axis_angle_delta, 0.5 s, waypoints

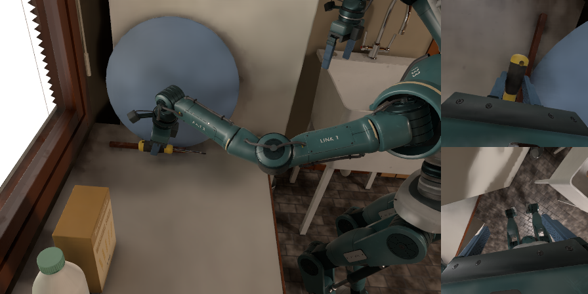R 351 36 301, 0 0 -100, 0 -100 0, 110. L 593 536 52, 33 1 -94, 70 -68 24, 33. Camera -108 1039 750, 52 -59 -62, -70 -71 10

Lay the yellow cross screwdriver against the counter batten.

right position: 0.0 0.0 0.0
left position: 1.2 -0.7 -2.4; rotation: 0.43 -0.90 -0.05 0.2; gripper: 0.1
